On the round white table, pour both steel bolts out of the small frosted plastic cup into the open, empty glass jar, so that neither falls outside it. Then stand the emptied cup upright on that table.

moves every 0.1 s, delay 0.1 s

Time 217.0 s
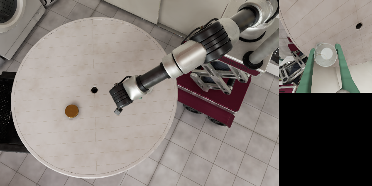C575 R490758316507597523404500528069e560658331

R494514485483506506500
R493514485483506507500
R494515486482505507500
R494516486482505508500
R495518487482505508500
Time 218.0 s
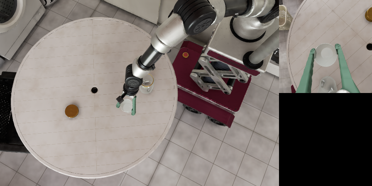C575 R482781302481591463411500546069e548653354

R501529498498500501500
R502519499
R501509500
hold
hold
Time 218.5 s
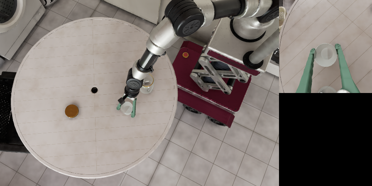C575 R481792301479589460411500546069e542663358

R503503499500500499527
hold
hold
hold
R502495502
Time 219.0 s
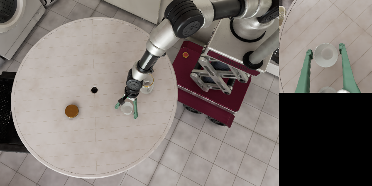C575 R481793301480590461411500546096e542664358

R503489504
R506478508
R508466512
R508460514
R508457514
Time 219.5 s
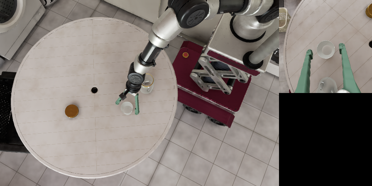C575 R484781306479589460411500546096e544655361

R508458513
R507463511
R505472508e503489512
R504481504
R503489502
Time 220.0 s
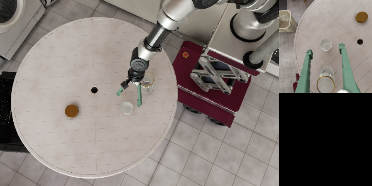C575 R487762312479589460411500546096e552637367

R502495500
hold
hold
hold
hold
hold
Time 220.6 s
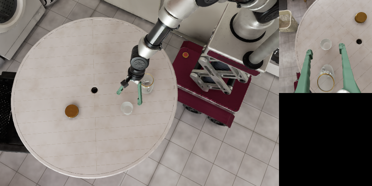C575 R487760312480590461411500546096e553635367

hold
R502499498
hold
R501500499
hold
hold
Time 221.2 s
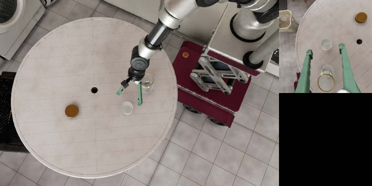C575 R487761312480590461411500546096e553635367

hold
hold
hold
hold
hold
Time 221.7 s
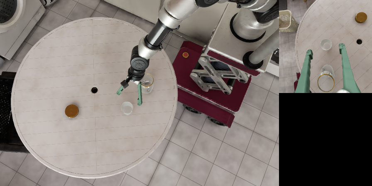C575 R487761312480590461411500546096e553635367

hold
hold
hold
hold
hold
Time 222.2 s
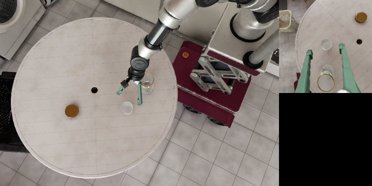C575 R487761312480590461411500546096e553635367

done
